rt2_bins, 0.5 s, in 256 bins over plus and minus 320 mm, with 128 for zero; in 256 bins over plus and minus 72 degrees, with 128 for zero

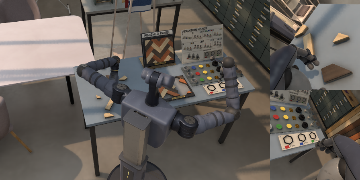R 571 -254 361, 0 0 -100, 100 0 0, 96, tips 15 -12 123, 21 106 124, 4 106 125, -13 107 122, -28 104 102. L 312 466 52, 1 -1 -100, 91 41 1, 48, tips 15 -15 124, 24 -78 126, 6 -78 125, -10 -40 66, -22 -39 60. Base. Camera -859 -386 1530, 61 34 -72, 52 -85 5

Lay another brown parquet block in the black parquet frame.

0 128 128 128 128 128 128 0 128 128 128 128 128 128 128 128 128 128 128 128 128 128 128 123 133 124 128 128 116 127 128 128 128 128 128 128 128 128 128 128 128 128 128 128 128 128 128 128
